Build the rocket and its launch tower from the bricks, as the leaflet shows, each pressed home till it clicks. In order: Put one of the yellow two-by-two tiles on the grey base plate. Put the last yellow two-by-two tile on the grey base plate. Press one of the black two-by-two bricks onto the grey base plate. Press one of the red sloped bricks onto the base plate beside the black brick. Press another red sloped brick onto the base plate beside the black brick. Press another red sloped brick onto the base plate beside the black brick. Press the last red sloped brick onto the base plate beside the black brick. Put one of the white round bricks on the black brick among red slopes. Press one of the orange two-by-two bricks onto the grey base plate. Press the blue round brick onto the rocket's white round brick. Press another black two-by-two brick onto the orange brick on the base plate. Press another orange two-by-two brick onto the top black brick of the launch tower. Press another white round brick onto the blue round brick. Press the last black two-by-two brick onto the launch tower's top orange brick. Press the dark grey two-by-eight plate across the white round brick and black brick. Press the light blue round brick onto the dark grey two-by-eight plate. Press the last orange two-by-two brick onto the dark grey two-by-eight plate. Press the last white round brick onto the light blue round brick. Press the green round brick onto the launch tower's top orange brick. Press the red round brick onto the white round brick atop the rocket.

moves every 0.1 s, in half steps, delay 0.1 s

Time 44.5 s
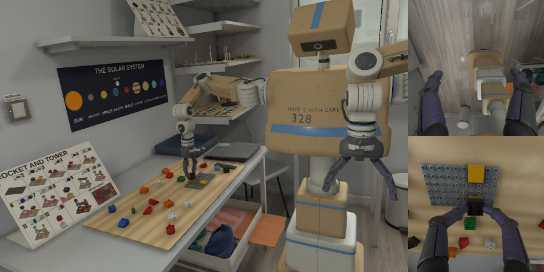C515 R472630558497600497452497412026t500478647i500520648e501527594 L590585408496600501413496549126t500575646i500426647e640503408

R502506503500502500500
R501510502
R501510502
R503510500
R503510500
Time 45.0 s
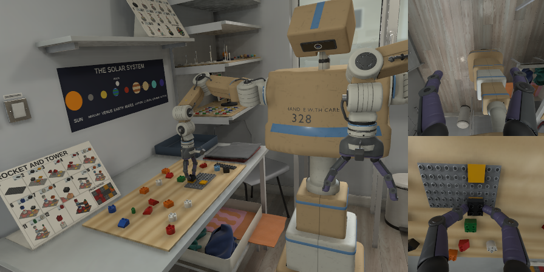C515 R471632559498600498452497413026t500478647i500520648e500528593 L590585408496600501413496549126t500575646i500426647e640503408

R503510500
R501510502
R501508502
hold
R503498500
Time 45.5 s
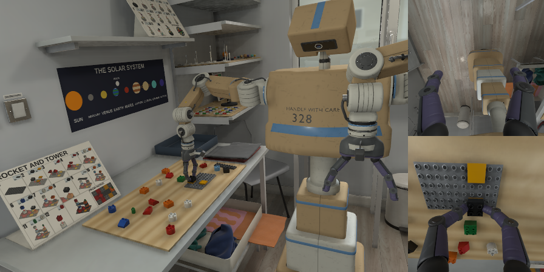C515 R471634559497600498452497413025t500477647i500519648e499528592 L590585408495600501413496549126t500575646i500426647e640503408

R503488500
R503482500
R503478500
R503482500
hold
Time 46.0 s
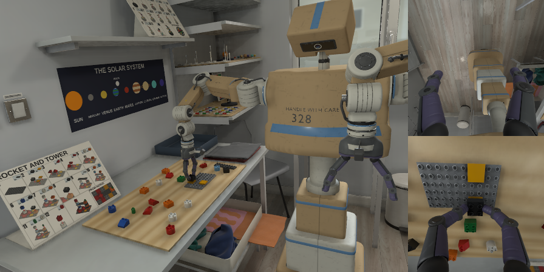C515 R471631559498600498452497413026t500477647i500519648e500527593 L590585408496600501413496549126t500575646i500426647e640503408

hold
hold
R519496492
R538494481
R556496472e504508505
